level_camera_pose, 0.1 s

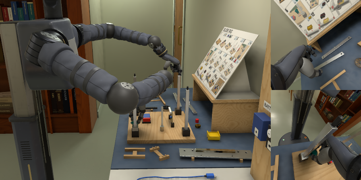R -10 462 1036, -14 98 -10, -75 -4 66, 10, tips 15 29 125, 15 64 125, 6 44 74, -10 40 66, -21 39 59. L 207 389 1461, 0 100 0, -100 0 1, 35, tips 15 -12 124, 15 -81 125, 7 -44 74, -10 -40 66, -21 -39 60. Base. Camera 1362, -1 30 95, 100 2 0
R498616509486598490425496566010t500500500i500500500m500500500r500500500l500500500 L552597615500600500400500501035t500500500i500500500m500500500r500500500l500500500 B500500500

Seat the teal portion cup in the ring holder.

Ri499500500l500500499 L552597615500600500400500501034l501500500
